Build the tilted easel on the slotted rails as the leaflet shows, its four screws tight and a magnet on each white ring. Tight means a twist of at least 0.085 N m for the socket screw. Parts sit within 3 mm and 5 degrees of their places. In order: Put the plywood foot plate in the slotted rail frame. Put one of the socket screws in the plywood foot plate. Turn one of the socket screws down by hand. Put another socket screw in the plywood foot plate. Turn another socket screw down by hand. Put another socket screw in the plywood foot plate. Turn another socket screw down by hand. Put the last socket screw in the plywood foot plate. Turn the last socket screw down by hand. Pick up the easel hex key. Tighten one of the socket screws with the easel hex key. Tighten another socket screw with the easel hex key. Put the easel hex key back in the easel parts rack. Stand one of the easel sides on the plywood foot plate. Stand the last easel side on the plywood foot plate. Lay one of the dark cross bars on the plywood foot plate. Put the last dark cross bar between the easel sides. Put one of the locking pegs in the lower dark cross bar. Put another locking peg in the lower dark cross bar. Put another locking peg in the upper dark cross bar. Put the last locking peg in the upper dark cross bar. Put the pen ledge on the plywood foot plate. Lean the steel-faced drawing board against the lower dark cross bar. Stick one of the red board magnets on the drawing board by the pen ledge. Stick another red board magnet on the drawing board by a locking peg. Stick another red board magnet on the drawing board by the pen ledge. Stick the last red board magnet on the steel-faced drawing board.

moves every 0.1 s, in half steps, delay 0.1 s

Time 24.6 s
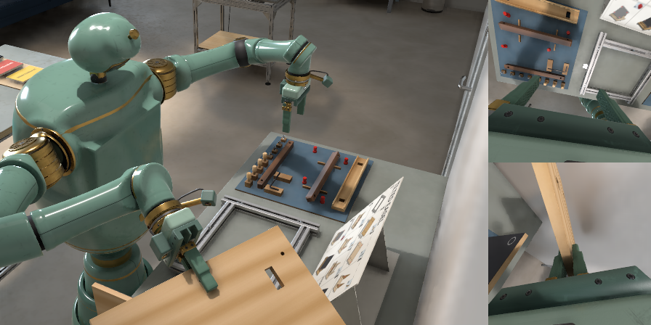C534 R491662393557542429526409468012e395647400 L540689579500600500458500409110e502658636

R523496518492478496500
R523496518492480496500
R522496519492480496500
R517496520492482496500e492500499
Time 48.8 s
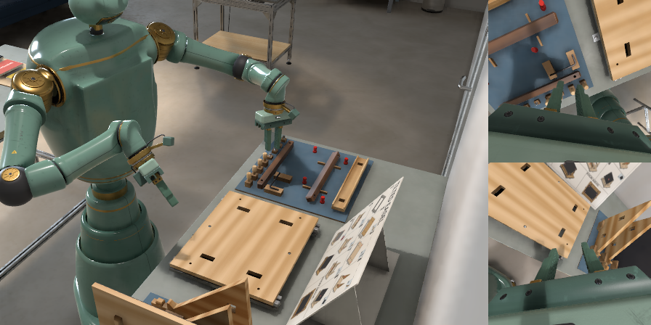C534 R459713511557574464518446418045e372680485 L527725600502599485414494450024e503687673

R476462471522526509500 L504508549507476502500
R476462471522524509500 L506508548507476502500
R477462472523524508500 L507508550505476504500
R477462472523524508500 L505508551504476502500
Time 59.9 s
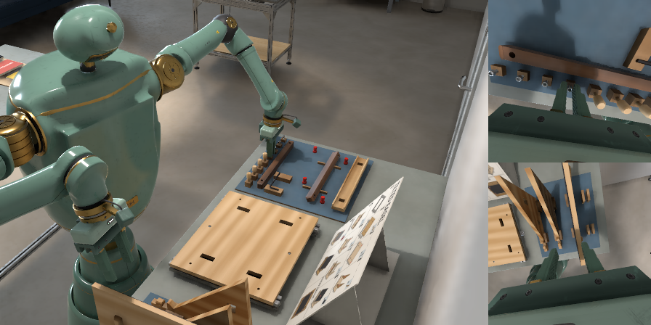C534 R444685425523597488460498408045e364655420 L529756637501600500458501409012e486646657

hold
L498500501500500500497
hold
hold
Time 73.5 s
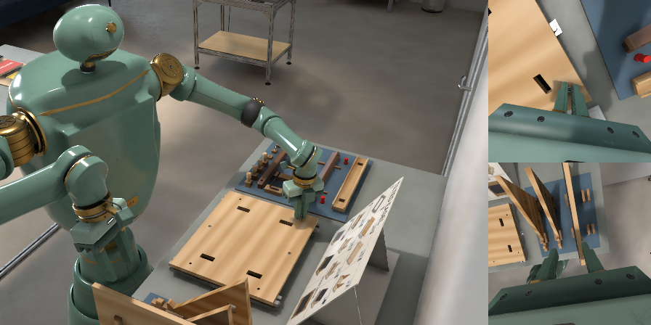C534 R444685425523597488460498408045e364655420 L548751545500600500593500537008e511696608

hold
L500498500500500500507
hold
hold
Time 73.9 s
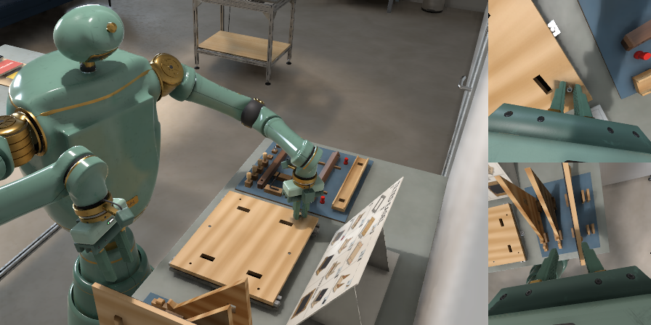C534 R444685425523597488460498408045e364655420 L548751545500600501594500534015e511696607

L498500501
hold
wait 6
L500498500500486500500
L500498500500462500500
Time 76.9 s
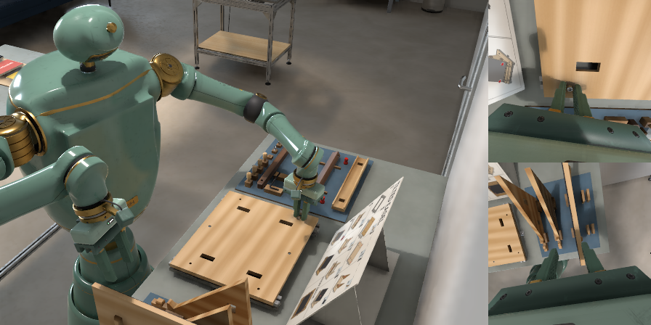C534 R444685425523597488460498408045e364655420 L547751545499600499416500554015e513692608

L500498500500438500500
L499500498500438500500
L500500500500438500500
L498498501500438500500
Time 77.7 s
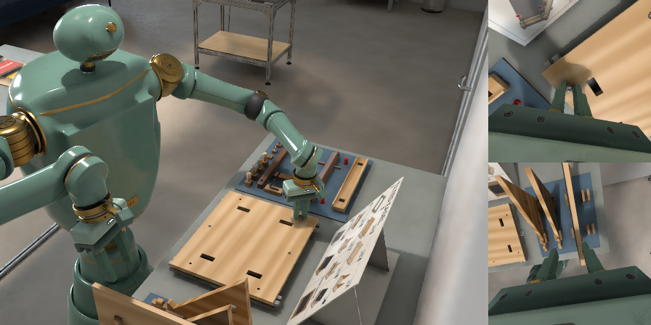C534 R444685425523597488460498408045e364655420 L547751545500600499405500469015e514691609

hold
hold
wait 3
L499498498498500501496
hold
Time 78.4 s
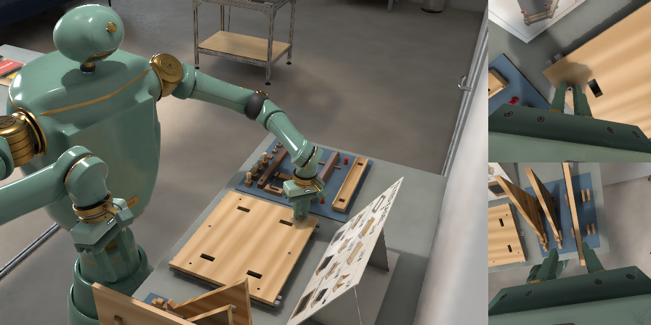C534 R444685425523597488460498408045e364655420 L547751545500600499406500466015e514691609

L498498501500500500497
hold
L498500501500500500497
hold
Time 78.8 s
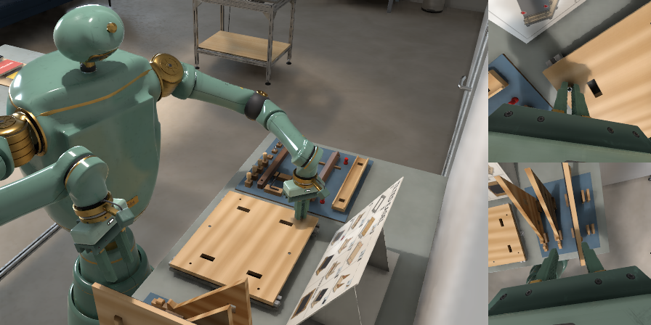C534 R445685425523597488460498408045e364655420 L547751545500600498406500466009e514690609

hold
hold
hold
hold
hold
L500498500
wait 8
L500498500500518500500
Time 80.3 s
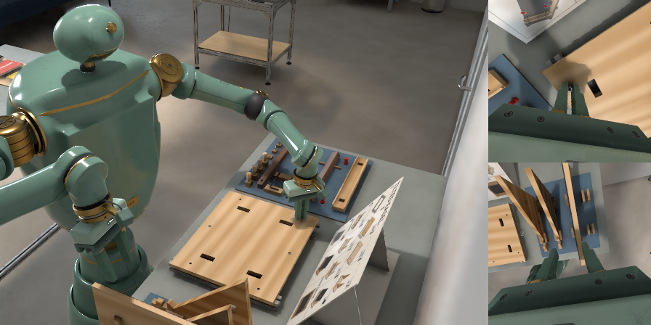C534 R444685425523597488460498408045e364655420 L547751545500600498406499466008e514690609

L500498500500550500500
L498498501499572498500
L498498501499580498500
L498498501502580499500
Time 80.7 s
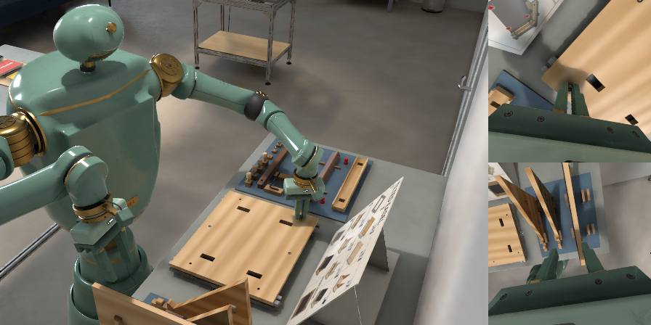C534 R444685425523597488460498408045e364655420 L547751545500600498400499496009e513691609

L498498501502580499500
L500498500500582500500
L500498500500580500500
L500498500499580498500
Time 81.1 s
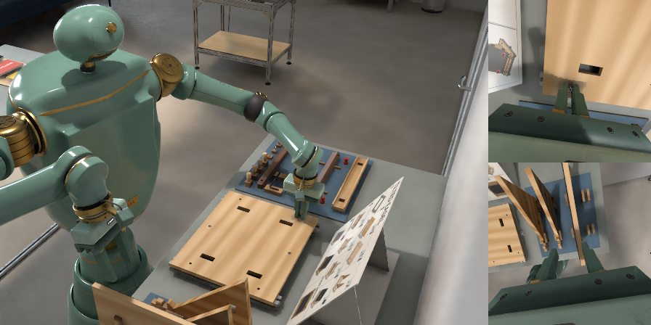C534 R444685425523597488460498408045e364655420 L547751545499600499415500553009e513692608

L498498501499582498500
L498498501500582500500
L498498501500580500500
L498498501499580498500
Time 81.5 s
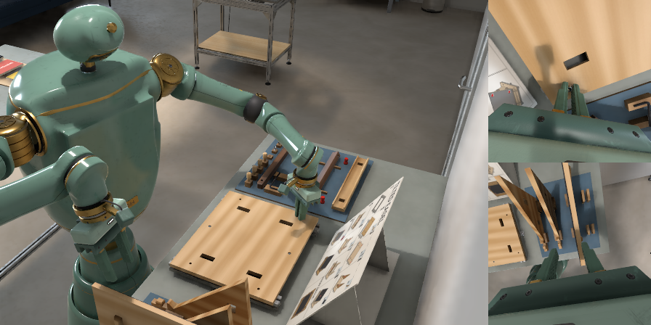C534 R445685425523597488460498408045e364655420 L547751545498600499460500592009e513693608

L500498500499582498500
L500498500500580500500
L500498500500580500500
L500498500500582500500
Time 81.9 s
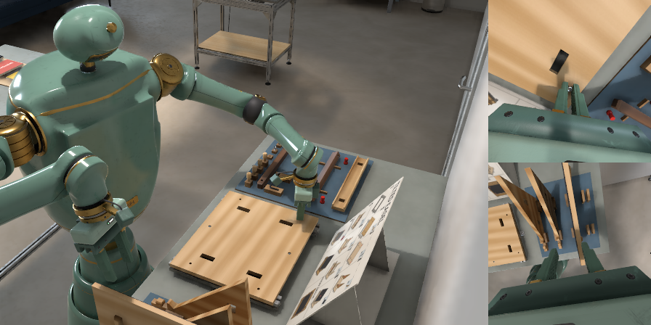C534 R444685425523597488460498408045e364655420 L548751545499600500518500598009e512694608

L500498500499582498500
L500498500499580498500
L500498500500580500500
L500498500500580500500
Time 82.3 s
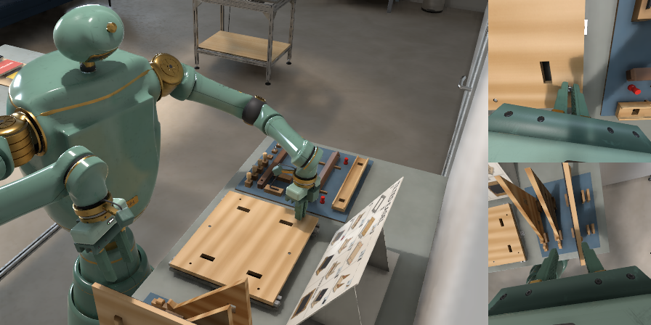C534 R444685425523597488460498408045e364655420 L548751545499600501571500571009e512695608

L500498500499564498500
L500498500499532498500
hold
hold
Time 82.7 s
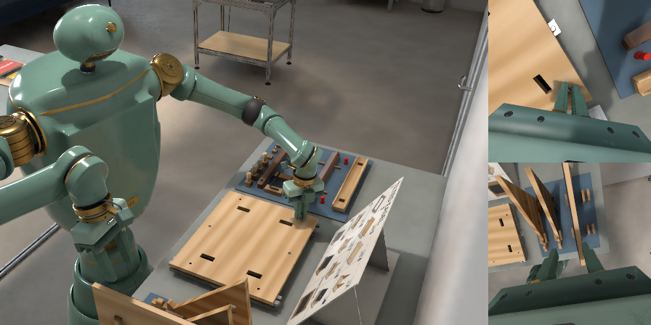C534 R444685425523597488460498408045e364655420 L548751545500600501594500534009e511695608

L500498500500500500507
hold
hold
L498500501
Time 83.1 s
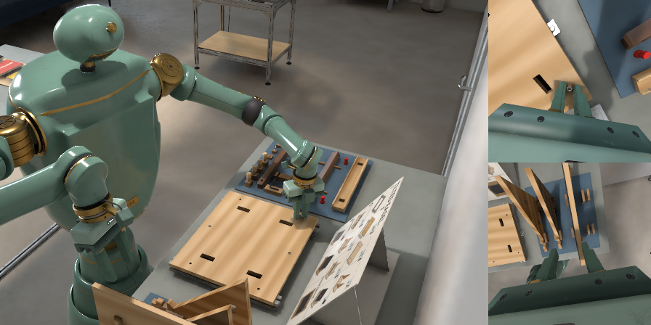C534 R444685425523597488460498408045e364655420 L548751545500600501594500534016e512695608

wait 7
L500500500500486500500
L500500500500462500500
L500498500500444500500
L498498501500438500500
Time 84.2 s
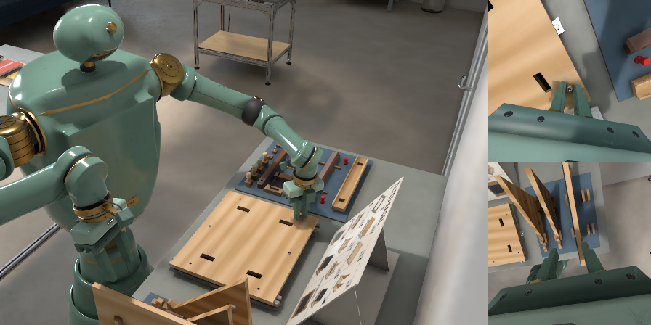C534 R444685425523597488460498408045e364655420 L548751545500600501589500545016e512695608

L498500501500436500500
L498500501500436500500
L500498500500436500500
L499498498500438500500
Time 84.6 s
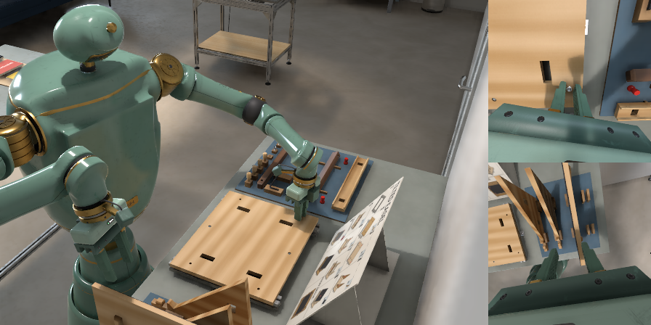C534 R444685425523597488460498408045e364655420 L548751545499600501559500581016e512694608

L499500498500438500500
L500500500500438500500
L500498500500438500500
L498498501500438500500
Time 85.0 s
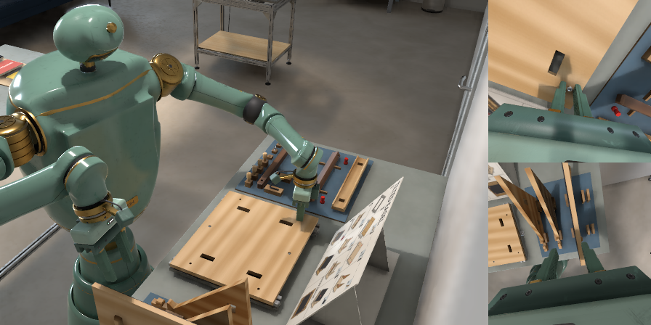C534 R444685425523597488460498408045e364655420 L548751545499600500517500599016e512693608

L498498501500438500500
L500500500500438500500
L500500500498436501500
L500498500498438501500
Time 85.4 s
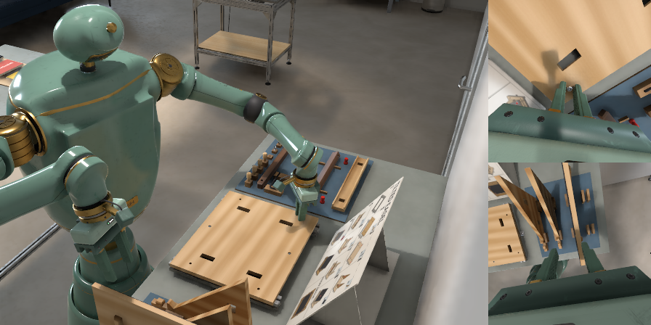C534 R444685425523597488460498408045e364655420 L548751545499600500471500596016e513692608

L500498500500438500500
L500498500500436500500
L498500501500438500500
L498500501501438502500
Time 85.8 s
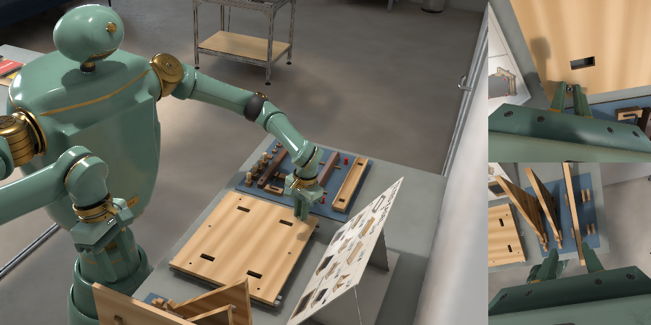C534 R444685425523597488460498408045e364655420 L548751545499600499431500572016e513692608

L498500501501438502500
L500498500500438500500
L500498500500438500500
L498498501500438500500
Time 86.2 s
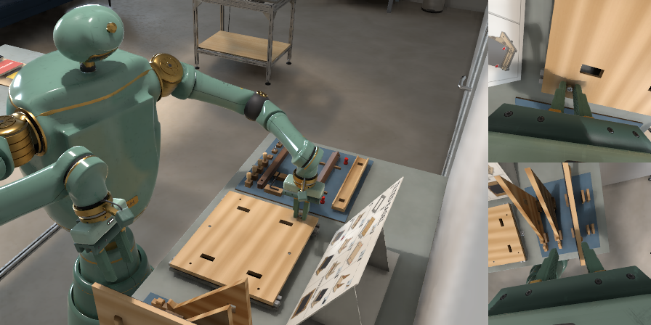C534 R444685425523597488460498408045e364655420 L547751545499600499406500534016e514691609

L498498501500438500500
L500500500500436500500
L500500500500436500500
L500500500500452500500
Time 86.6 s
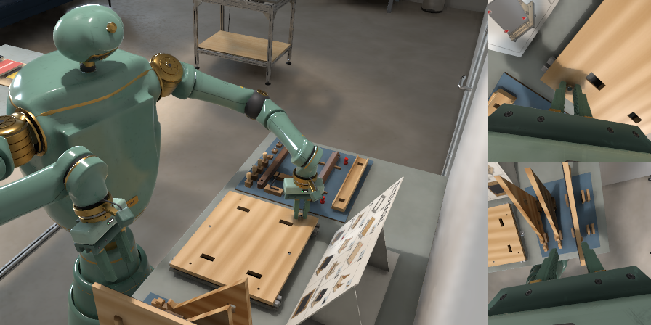C534 R444685425523597488460498408045e364655420 L547751545500600499401500488016e514690609

L500498500500476500500
hold
hold
hold
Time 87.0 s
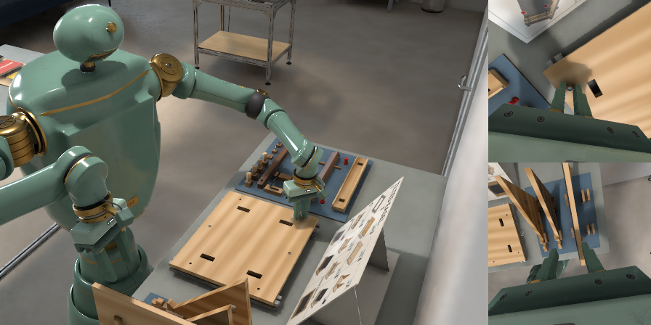C534 R444685425523597488460498408045e364655420 L547751545500600499406500466016e514689609

L500500503
hold
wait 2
L498498501500500500496
hold
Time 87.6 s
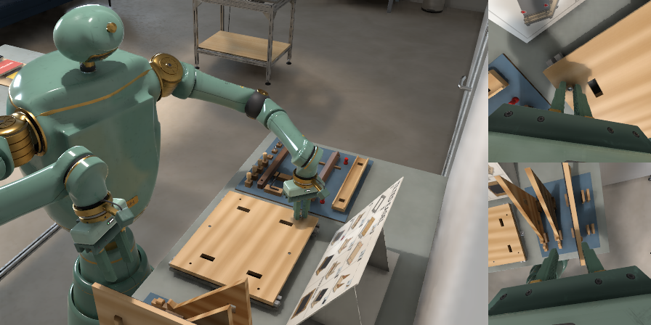C534 R444685425523597488460498408045e364655420 L547751545500600499406500466016e514689609

L500498500500500500496
L500500500500500500497
hold
L500500500500500500497
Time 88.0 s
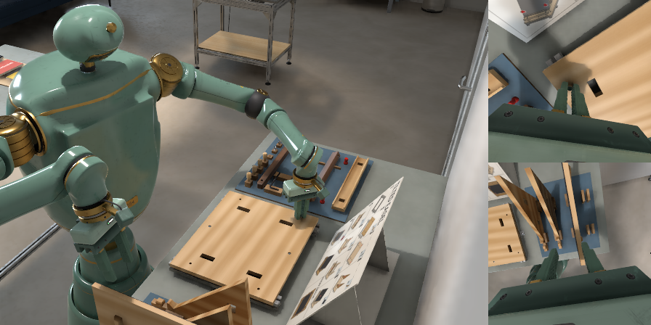C534 R444685425523597488460498408045e364655420 L547751545500600499406500466009e514689609

hold
hold
hold
hold
hold
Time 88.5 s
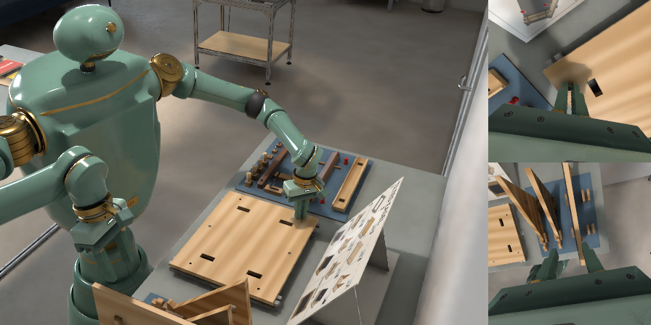C534 R444685425523597488460498408045e364655420 L547751545500600499406500466009e514689609

hold
hold
hold
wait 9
L500498500500518500500
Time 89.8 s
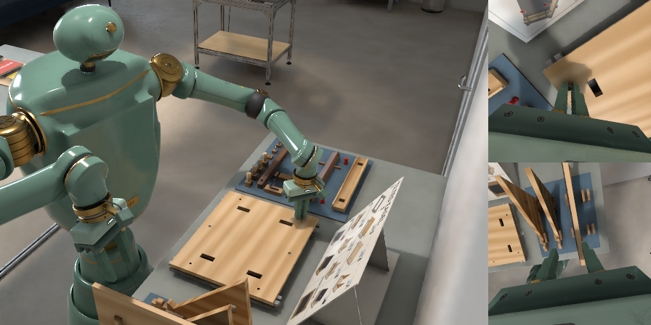C534 R444685425523597488460498408045e364655420 L547751545500600499406500466008e514689609

L500498500500550500500
L500498500500572500500
L500498500497580500500
L500498500497582500500
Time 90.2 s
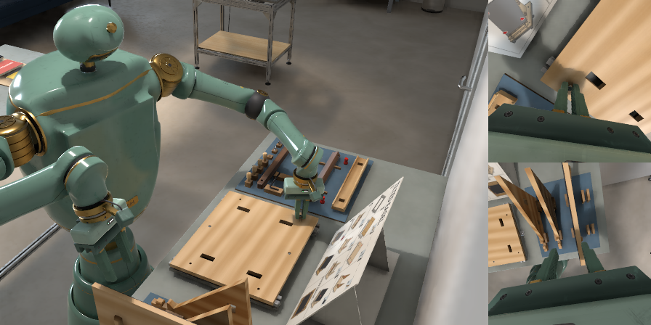C534 R444685425523597488460498408045e364655420 L547751545500600499400500496008e514690609

L498498501500582500500
L498498501502582499500
L500498500502580499500
L500498500499580498500
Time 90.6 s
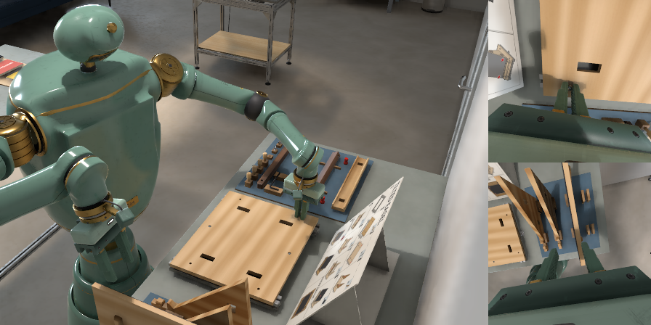C534 R445685425523597488460498408045e364655420 L548751545499600499420500560008e513691609

L500498500499580498500
L498498501500582500500
L498498501500580500500
L498500501500582500500
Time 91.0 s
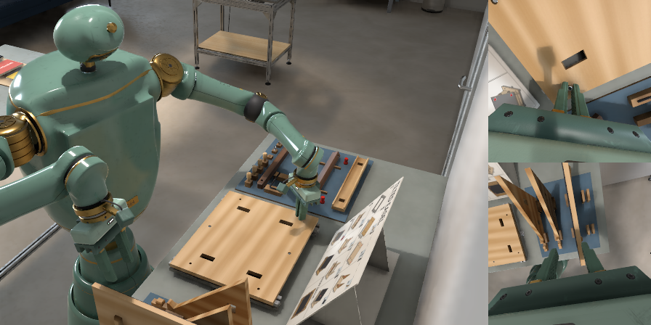C534 R445685425523597488460498408045e364655420 L548751545499600500467500595008e513692608

L500500500500582500500
L500500500500582500500
L500498500499580498500
L498498501499580498500
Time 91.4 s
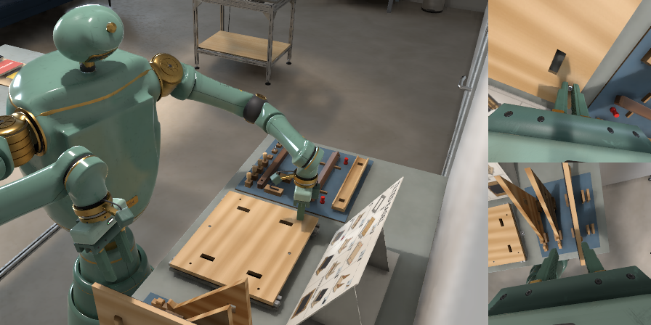C534 R444685425523597488460498408045e364655420 L548751545499600500527500596008e513693608

L498500501500580500500
L498500501500580500500
L498500501500580500500
L500498500500582500500
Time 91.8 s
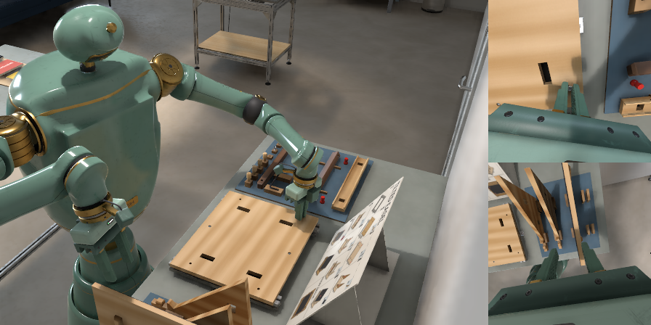C534 R444685425523597488460498408045e364655420 L548751545499600500576500565008e512694608

L500498500500564500500
L500498500499530498500
hold
L500498500500500500500
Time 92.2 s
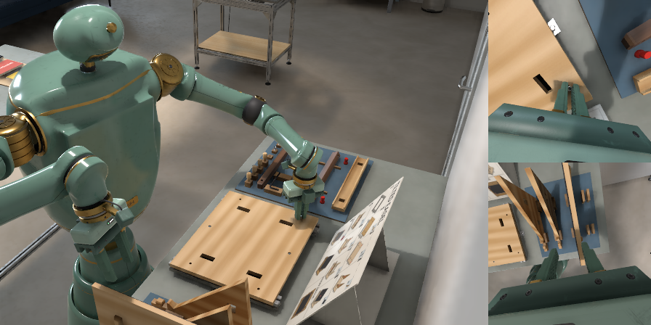C534 R444685425523597488460498408045e364655420 L548751545500600500594500534009e512694608

hold
hold
L500500500500500500507
hold
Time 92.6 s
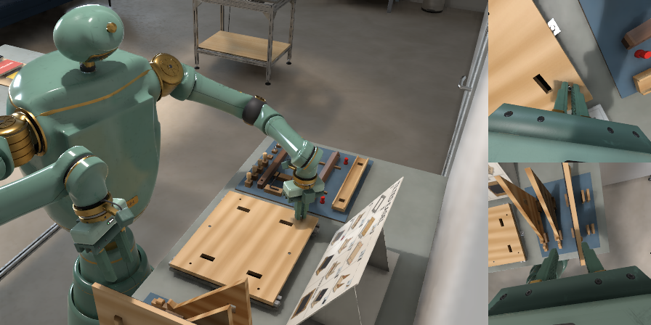C534 R444685425523597488460498408045e364655420 L548751545500600501594500534008e512694608

hold
L498498501
hold
hold
hold
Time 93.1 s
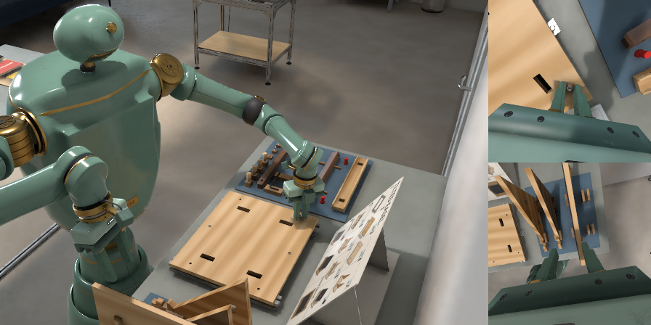C534 R444685425523597488460498408045e364655420 L548751545500600501594500534016e512694608

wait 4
L500500500500486500500
L500500500500462500500
L498498501500444500500
L498498501500438500500
